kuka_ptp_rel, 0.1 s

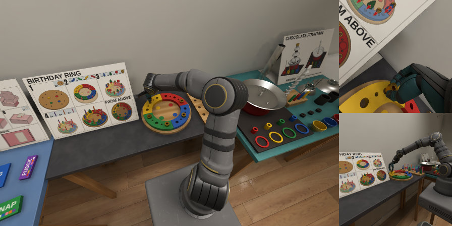R joints 38 33 57 102 -64 34 54, 565 67 72, 0 0 -100, 100 -1 0, 16, tips 13 24 104, 17 52 105, 3 54 105. Torso joints 450. Base. Camera 12 134 617, 60 -20 -78, -32 -95 0

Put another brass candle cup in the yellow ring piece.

PTP_REL {A1 0.19, A2 -0.11, A3 0.12, A4 0.10, A5 0.13, A6 -0.02, A7 -0.12}
GRIP(1.9)
